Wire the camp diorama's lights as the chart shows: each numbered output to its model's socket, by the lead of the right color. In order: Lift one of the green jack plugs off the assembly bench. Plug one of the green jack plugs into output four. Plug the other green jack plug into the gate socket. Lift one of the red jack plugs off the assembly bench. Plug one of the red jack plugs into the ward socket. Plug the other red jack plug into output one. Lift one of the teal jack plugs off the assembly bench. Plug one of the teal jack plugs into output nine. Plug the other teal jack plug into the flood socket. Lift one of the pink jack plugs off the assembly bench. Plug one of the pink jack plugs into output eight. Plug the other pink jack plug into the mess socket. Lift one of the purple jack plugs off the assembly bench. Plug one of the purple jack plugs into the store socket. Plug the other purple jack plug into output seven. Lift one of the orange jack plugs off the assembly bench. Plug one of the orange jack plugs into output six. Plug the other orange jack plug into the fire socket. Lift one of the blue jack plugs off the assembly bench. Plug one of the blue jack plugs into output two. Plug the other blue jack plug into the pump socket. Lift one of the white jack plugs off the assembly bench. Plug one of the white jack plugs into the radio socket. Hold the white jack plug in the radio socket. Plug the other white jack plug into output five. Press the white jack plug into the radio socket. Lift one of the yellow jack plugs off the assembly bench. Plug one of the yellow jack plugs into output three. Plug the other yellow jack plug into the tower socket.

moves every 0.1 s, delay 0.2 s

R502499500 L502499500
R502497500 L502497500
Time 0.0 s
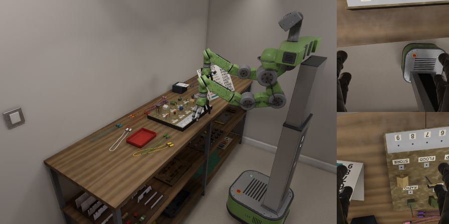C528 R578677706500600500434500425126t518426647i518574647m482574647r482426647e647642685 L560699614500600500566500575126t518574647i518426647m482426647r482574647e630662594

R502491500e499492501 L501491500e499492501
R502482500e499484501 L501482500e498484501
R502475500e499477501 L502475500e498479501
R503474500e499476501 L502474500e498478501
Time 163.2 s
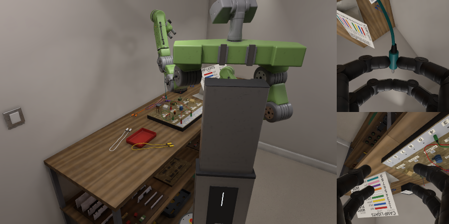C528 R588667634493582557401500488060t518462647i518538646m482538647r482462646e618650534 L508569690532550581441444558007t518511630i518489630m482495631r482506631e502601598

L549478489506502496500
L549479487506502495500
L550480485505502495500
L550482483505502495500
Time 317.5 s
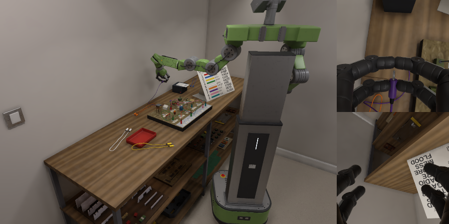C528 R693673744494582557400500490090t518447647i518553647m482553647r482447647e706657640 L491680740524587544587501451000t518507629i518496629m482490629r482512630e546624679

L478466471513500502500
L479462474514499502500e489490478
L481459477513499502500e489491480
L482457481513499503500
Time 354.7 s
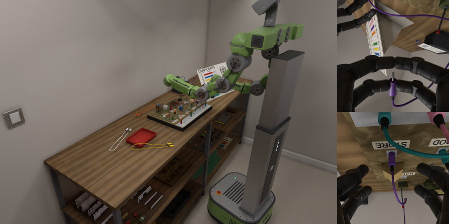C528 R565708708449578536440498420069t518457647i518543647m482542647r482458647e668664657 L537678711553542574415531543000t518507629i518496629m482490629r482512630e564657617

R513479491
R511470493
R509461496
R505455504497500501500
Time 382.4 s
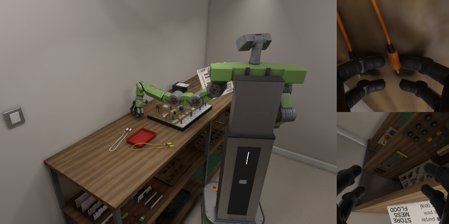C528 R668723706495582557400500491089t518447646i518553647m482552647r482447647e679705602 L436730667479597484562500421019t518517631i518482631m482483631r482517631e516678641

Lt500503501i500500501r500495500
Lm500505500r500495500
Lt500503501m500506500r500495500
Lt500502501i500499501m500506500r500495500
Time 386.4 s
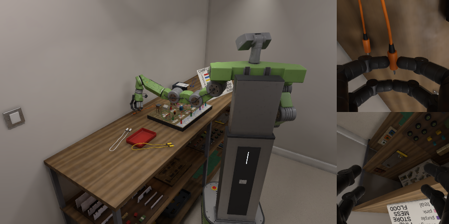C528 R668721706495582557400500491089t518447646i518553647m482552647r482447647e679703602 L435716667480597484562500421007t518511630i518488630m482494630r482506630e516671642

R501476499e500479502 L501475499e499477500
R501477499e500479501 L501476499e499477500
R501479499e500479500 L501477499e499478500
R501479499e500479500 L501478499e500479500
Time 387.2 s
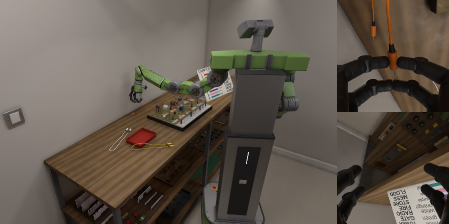C528 R668702706495582557400500491089t518447646i518553647m482552647r482447647e679685602 L435697667480597484562500421007t518511630i518488630m482494630r482506630e515653642

R501479498e500480500 L501479499e499479500
R501479499e500480500 L501480499e499479500
R500480499e500479500 L501479499e499479500
R501478499e500479501 L501477499e499478500
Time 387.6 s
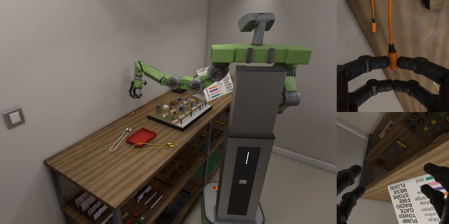C528 R668693706495582557400500491089t518447646i518553647m482552647r482447647e679676602 L435688667480597484562500421007t518511630i518488630m482494630r482506630e515644642

R501480499e500480500 L502478499e500479500
R501479499e500479501 L502478499e500479500
R501480498e500479500 L501479498e499479500
R501479499e500480500 L501479498e499479500
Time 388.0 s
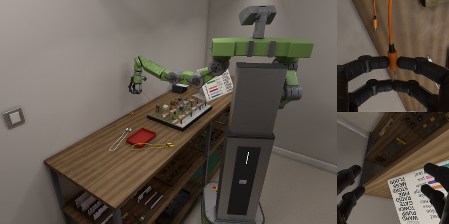C528 R668684706495582557400500491089t518447646i518553647m482552647r482447647e679667602 L435679667480597484562500421007t518511630i518488630m482494630r482506630e515635642

R501482499e500481500 L501481499e499480500
R501486499e500483499 L501486499e500483500
R501492499e500489499 L501492499e500490500
hold
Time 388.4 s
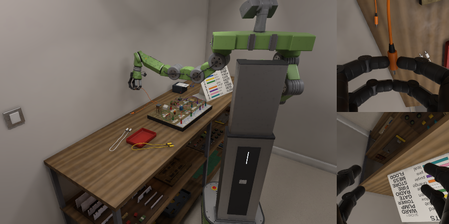C528 R667675706495582557400500491089t518447646i518553647m482552647r482447647e679658602 L435671667480597484562500421007t518511630i518488630m482494630r482506630e515627642

R501499499
hold
hold
hold
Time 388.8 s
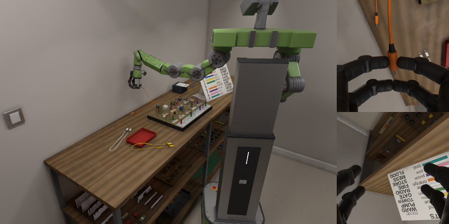C528 R667674706495582557400500491089t518447646i518553647m482552647r482447647e679655602 L435669667480597484562500421007t518511630i518488630m482494630r482506630e516624642

R485497506500499500500t500502500i500498500m500499500r500502500 L502493498
R468494514500498500500t500508500i500492500m500493500r500507500 L502488498i500504499
R461491517t500512500i500488500m500489500r500511500 L501482499
R461490515500498500500i500488500m500489500r500512500 L502477501500501500500t500495498i500505499m500505498r500495498
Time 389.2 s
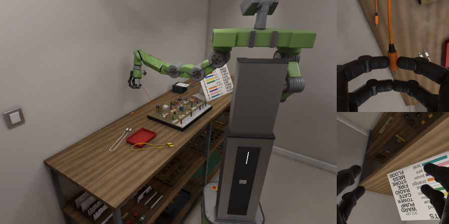C528 R665673707495582557400500490089t518448646i518553647m482552647r482447647e679655603 L435668667480597484562500421007t518511630i518488630m482494630r482506630e516624642

R461487513t500506500i500495500m500496500r500505500 L506468508499505500500
R464485511501499501500t500504500i500495500m500495500r500505500 L513463516497509501500
R479490506501499501500t500497500i500494499m500494499r500506499 L520466526496514503500t500496497i500507497m500506497r500494497
R494496501t500501500i500489499m500488499r500512499 L526472534496518504500t500495497i500508496m500507496r500493496
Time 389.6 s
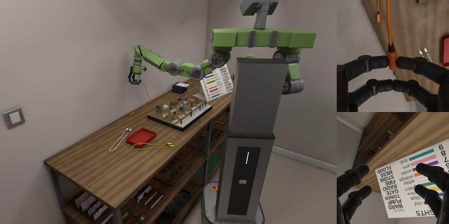C528 R647669714494582556401501488065t518459646i518541647m482542647r482459647e675652614 L436659669479596484559500419007t518511630i518488631m482494630r482506630e516619643

Ri500499500m500499500r500501500 L528473538498518505500t500494496i500510494m500509495r500491495
Rt500507500i500496500m500496500r500504500 L527472538500516506500i500511494r500490495
R501499498t500502500i500505500m500504500r500496500 L525472537503515506500t500493495i500512493m500511493r500489493
Ri500503500r500497500 L524471536505513506500t500494496i500510495m500510495r500490495
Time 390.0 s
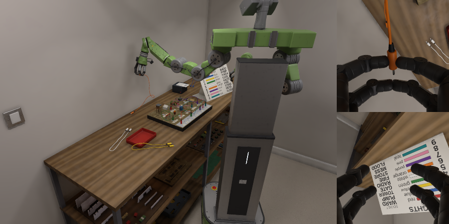C528 R642667716493582557401500487057t518460646i518533646m482534646r482466646e672651617 L445646683469594486539499408006t518510630i518488631m482494630r482506630e523618650

L524470535506511507500i500508496m500509495r500492495
L525469534507511507500t500497498i500505498m500506497r500495497
L526468532508510506500
L527466532509509506500
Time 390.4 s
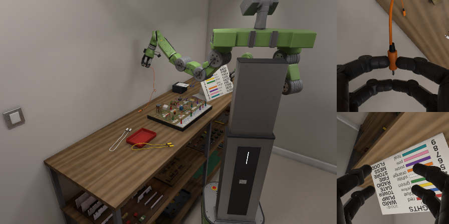C528 R642667716493582557401500487058t518462646i518537646m482537646r482463646e672651617 L455633700458591498519507402006t518510630i518488631m482494630r482506630e530617656

L528466531510509506500
L529467529511509506500
L529467527511508506500
L530466526511508505500
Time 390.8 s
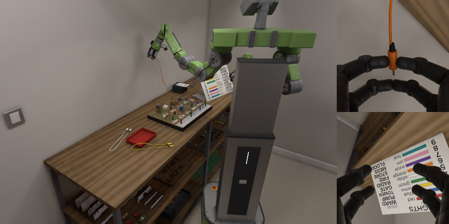C528 R642667716493582557401500487059t518462646i518537646m482538646r482462646e672651617 L466619715450585516504521402007t518511630i518488631m482494630r482506630e536616660

L532466525511509505500
L534465523512509505500
L535466522512509504500t500496498i499506497r500494497
L536466520511509503500
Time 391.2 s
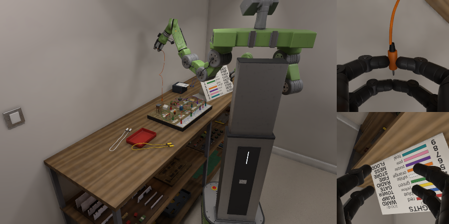C528 R642667716493582557401500487059t518462646i518537646m482538646r482462646e672651617 L479605727447577536489536407007t518511630i518488631m482494630r482506630e542614663

L537466519511509503500
L538467518512509504500
L539469516512509503500
L540469514511510503500i499507496
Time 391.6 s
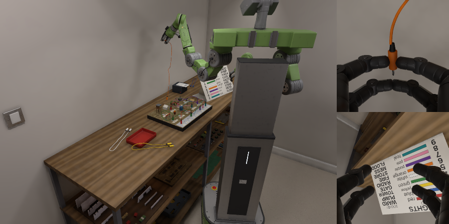C528 R642667716493582557401500487059t518462646i518537646m482538646r482462646e672651617 L494590738448566555475550417006t518511630i518488631m482494630r482506630e548613665

L541469512510510503500i499506497
L542470511510510503500i499506497
L544471510511511503500i499506497
L546473508510511502500
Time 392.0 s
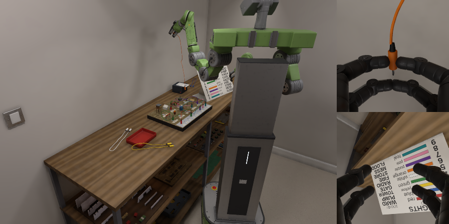C528 R642667716493582557401500487059t518462646i518537646m482538646r482462646e672651617 L511577745454553571462560430006t518511630i518488631m482494630r482506630e554612667

L546474506509511502500
L546475505509511503500i499506497
L548476504509511503500i499506497
L549478502508511503500i499506497
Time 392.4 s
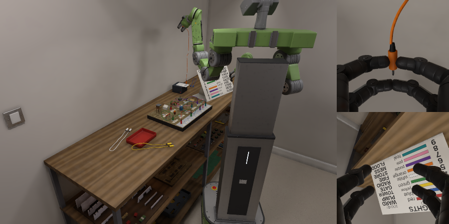C528 R642667716493582557401500487059t518462646i518537646m482538646r482462646e672651617 L530565750465541584450568446006t518511630i518488631m482494630r482506630e561611669

L550480500508512504500
L550481499507512504500
L550483498506512504500
L551485496506512504500i499506497
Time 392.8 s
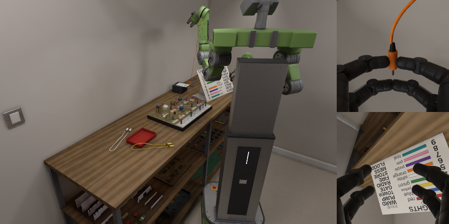C528 R642667716493582557401500487059t518462646i518537646m482538646r482462646e672651617 L551556752478528593439570464006t518511630i518488631m482494630r482506630e569611670

L551489495506513505500i499506497
L552491495505513506500i499507497
L553493494504512506500i499507497
L553494493503512507500i499506497
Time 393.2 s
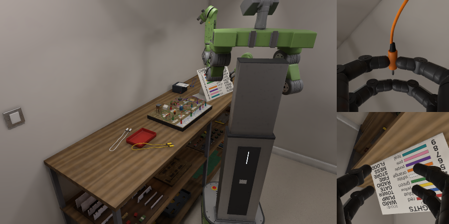C528 R642667716493582557401500487059t518462646i518537646m482538646r482462646e672651617 L573550752493519598429568482006t518511630i518488631m482494630r482506630e578612671

L553498492503512508500i499506497
L553501490503512508500i499506497
L552504489502511509500i499506497
L551505488502511510500i499506497
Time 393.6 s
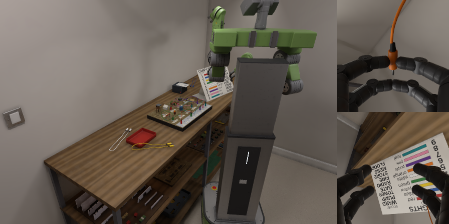C528 R642667716493582557401500487059t518462646i518537646m482538646r482462646e672651617 L596547750509514599420561498006t518511630i518489631m482494630r482506630e589614670

L551508487501511511500i499506497
L551511487501511512500i499506497
L550513487501511513500i499506497
L545513487500510512500i499506497
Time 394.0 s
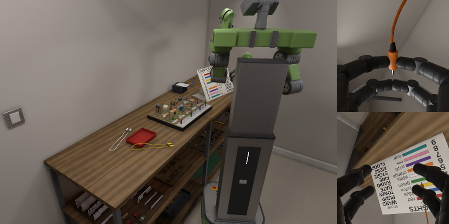C528 R642667716493582557401500487059t518462646i518537646m482538646r482462646e672651617 L619550745522514597413548513006t518511630i518489631m482494630r482506630e600616667

L527508491500506507500i499506496
L509502496t501497498i499506496
L500500498500501500500i499506497
Li499505497
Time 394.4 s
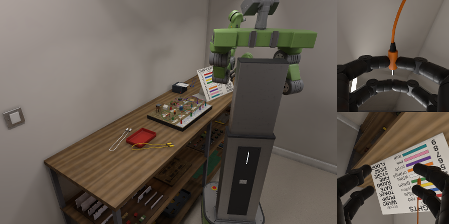C528 R642667716493582557401500487059t518462646i518537646m482538646r482462646e672651617 L637555741532517593409534525006t518511630i518489631m482494630r482506630e608618663

L498499499i499505497
Li499505497
hold
B500500502
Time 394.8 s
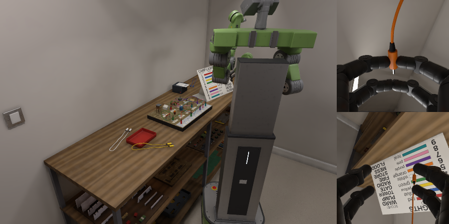C528 R642667716493582557401500487059t518462646i518537646m482538646r482462646e672651617 L637555741533517593409534526006t519511630i518489630m482494630r482506630e608618663

B499500510
B497500521
B496500532
B495500542
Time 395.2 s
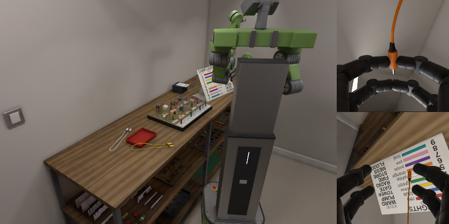C528 R641667716492582557401500486059t518462646i518537646m482538646r482462646e672651617 L636555741532517593409533525006t519511630i518489630m482494630r482506630e607618663

B494500552
B493500560
B493500567
B492500573
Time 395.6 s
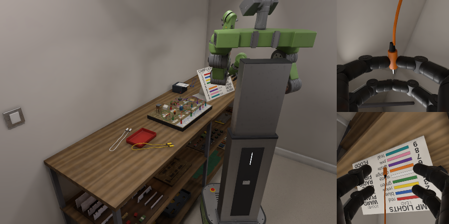C528 R624667714485582555403500474059t518462646i518537646m482538646r482462646e668651620 L617555738520517596407534513006t519511630i518489630m482494630r482506630e598618658

B491500576
B491500579
B491500581
B491500579
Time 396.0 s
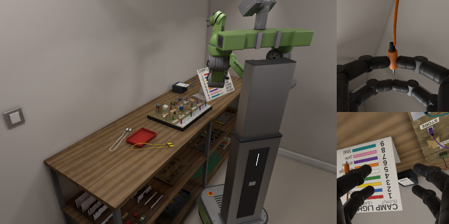C528 R597667707474582551411500454059t518462646i518537646m482538646r482462646e659651624 L584555729499517598406534493006t519511630i518489630m482494630r482506630e582618646

B491500576
B491500573
B492500567
B493501560
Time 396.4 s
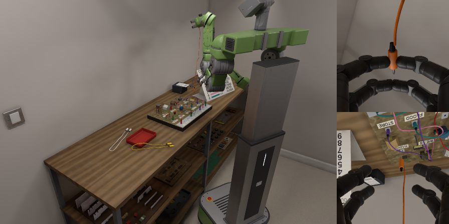C528 R568667692463582543424500435059t518462646i518537646m482538646r482462646e648651626 L551555710476517596410534471006t519511630i518489630m482494630r482506630e569618629

B494501552
B495500543
B496500533
B498500521
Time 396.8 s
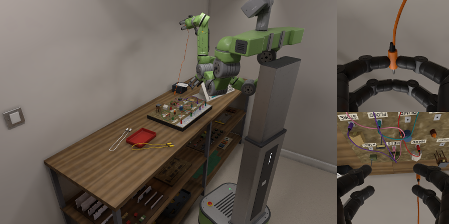C528 R549667676455582536438500422059t518462646i518537646m482538646r482462646e640651626 L529555690459517590417534456006t519511630i518489630m482494630r482506630e561618614

B499500510
hold
hold
hold
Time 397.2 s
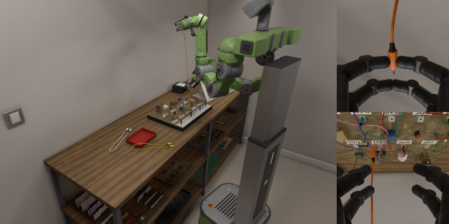C528 R543667669453582533443500418059t518462646i518537646m482538646r482462646e637651626 L521555682453517586420534450006t519511630i518489630m482494630r482506630e559618608

hold
hold
hold
hold
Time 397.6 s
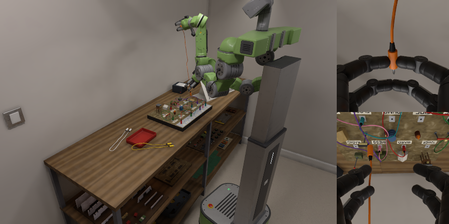C528 R543667669453582532443500418059t518462646i518537646m482538646r482462646e637651626 L521555682453517586420534450006t519511630i518489630m482494630r482506630e559618608

hold
hold
hold
hold
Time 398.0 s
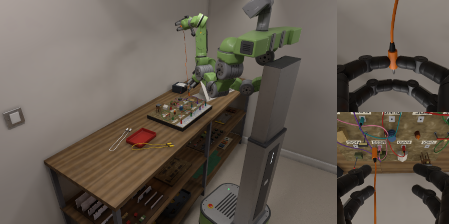C528 R543667669453582533443500418059t518462646i518537646m482538646r482462646e637651626 L521555682453517586420534450006t519511630i518489630m482494630r482506630e559618608

hold
hold
hold
hold
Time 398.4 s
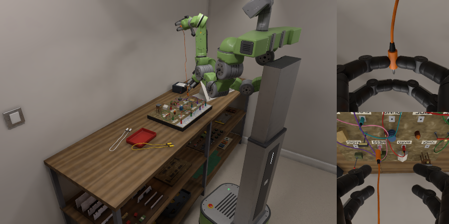C528 R543667669453582533443500418059t518462646i518537646m482538646r482462646e637651626 L521555682453517586420534450006t519511630i518489630m482494630r482506630e559618608

hold
hold
hold
hold
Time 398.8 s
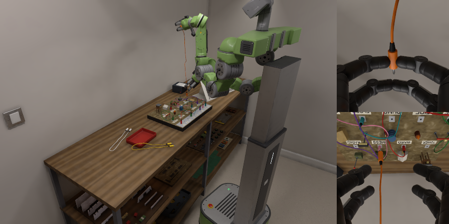C528 R543667669453582533443500418059t518462646i518537646m482538646r482462646e637651626 L521555682453517586420534450006t519511630i518489630m482494630r482506630e559618608

hold
Lt499496498i501505498
hold
hold
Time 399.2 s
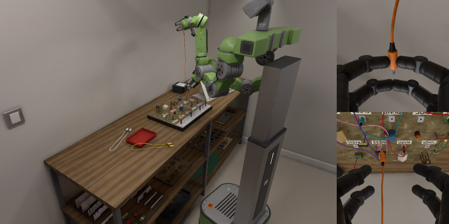C528 R543667669453582533443500418059t518462646i518537646m482538646r482462646e637651626 L521555682453517586420534450006t519511630i518489630m482494630r482506630e559618608

hold
hold
hold
hold
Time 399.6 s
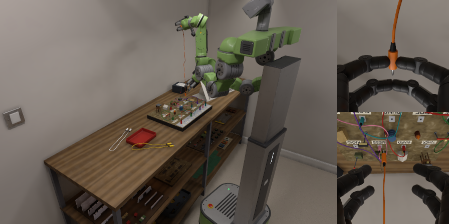C528 R543667669453582533443500418059t518462646i518537646m482538646r482462646e637651626 L521555682453517586420534450006t518511630i518489631m482494630r482506630e559618608

hold
hold
hold
hold
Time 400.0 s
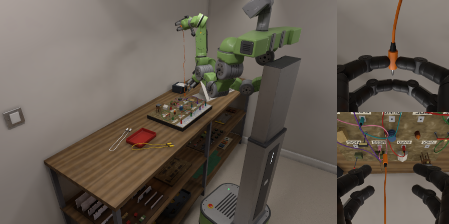C528 R543667669453582533443500418059t518462646i518537646m482538646r482462646e637651626 L521555682453517586420534450006t518511630i518489631m482494630r482506630e559618608

hold
hold
hold
hold
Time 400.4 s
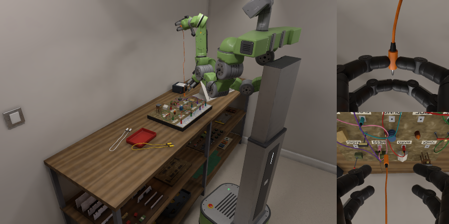C528 R543667669453582533443500418059t518462646i518537646m482538646r482462646e637651626 L521555682453517586420534450006t518511630i518489631m482494630r482506630e559618608

hold
hold
hold
hold
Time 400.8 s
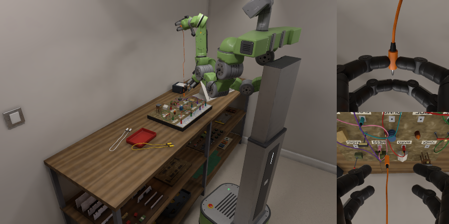C528 R543667669453582533443500418059t518462646i518537646m482538646r482462646e637651626 L521555682453517586420534450006t518511630i518489631m482494630r482506630e559618608

hold
hold
hold
hold
